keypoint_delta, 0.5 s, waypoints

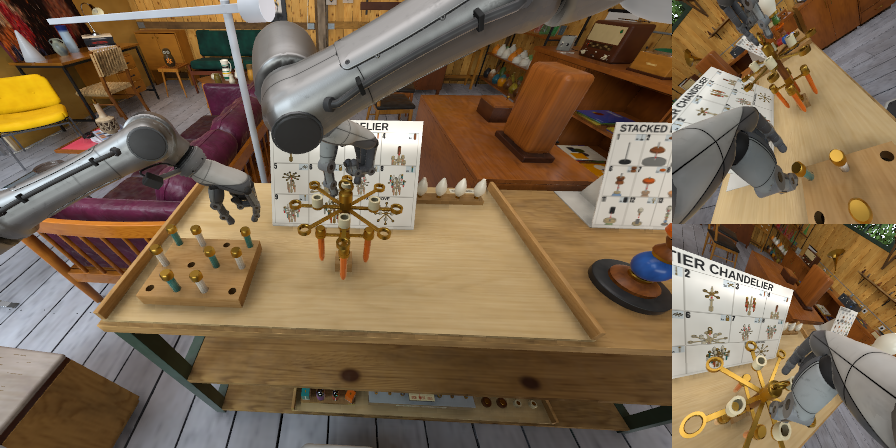R 20 273 415, 0 100 0, 78 0 63, 28, tips 14 20 134, 16 81 135, 7 47 80, -11 44 71. L -221 397 453, 0 100 0, -98 0 -22, 21, tips 14 -25 135, 16 -78 136, 7 -47 80, -11 -44 71. Base. Camera 1334, 0 67 74, 100 0 0

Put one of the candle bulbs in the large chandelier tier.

R501466501496500496503500502t500500501i500500499m500500500r500500500 L500500500t500500500i500500500m500500499r500500500 B500500500
